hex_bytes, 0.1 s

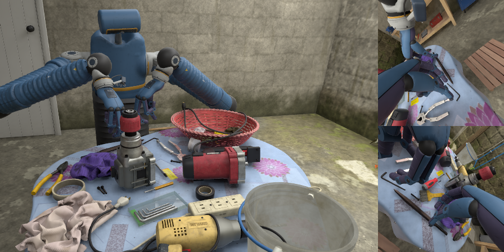R -251 399 905, -10 99 -2, 66 5 -75, 30, tips 15 19 144, 23 64 142, 6 64 142, -9 31 70. L -136 381 1008, 8 99 7, 75 -11 66, 30, tips 15 -19 144, 23 -64 142, 6 -64 142, -9 -31 70. Camera 1203, 2 38 93, 100 -4 0

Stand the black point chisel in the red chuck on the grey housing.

80680280B8017FC7E4BD48008008008008008008008008008008008008077FA80D800800800BD4800800800800800800800800800800800800
